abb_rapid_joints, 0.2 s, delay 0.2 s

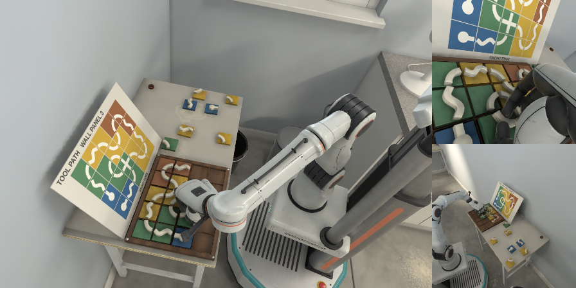R joints -57 10 103 -67 86 83, 463 353 29, 5 -1 -100, 82 -57 5, 0, tips 25 52 154, 26 80 156, 9 64 89, -15 60 80, -31 59 72. Torso joints 281. Base. Camera 312 756 930, 14 -62 -77, -93 -35 11
MoveAbsJ [-57.0,10.1,103.5,-67.0,85.9,82.8], vmax, fine, tool0;
g_MoveTo 0.0;
Set_thumb [24.6,51.6,154.0];
Set_index [25.8,80.3,156.3];
Set_middle [9.3,63.9,88.8];
Set_ring [-14.6,59.9,79.6];
Set_little [-31.1,59.1,72.3];
Set_torso [281.2];
Set_base [0.0,0.0,0.0];

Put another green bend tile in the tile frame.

MoveAbsJ [-56.9,10.7,104.4,-66.6,84.4,84.4], vmax, fine, tool0;
Set_thumb [25.6,57.6,152.0];
Set_index [26.9,75.2,154.3];
Set_middle [9.3,63.9,88.7];
Set_ring [-14.8,60.4,79.2];
Set_little [-30.5,59.0,72.2];
Set_base [0.2,0.1,0.0];
